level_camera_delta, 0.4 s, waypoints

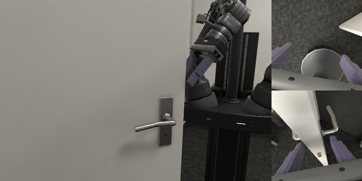R 151 140 756, -62 75 -24, -36 0 93, 60. L 450 194 653, 0 100 0, -91 0 41, 110. Camera 1264, 0 23 97, 100 0 0

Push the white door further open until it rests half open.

R569531526509500476549 L500500500500500500500
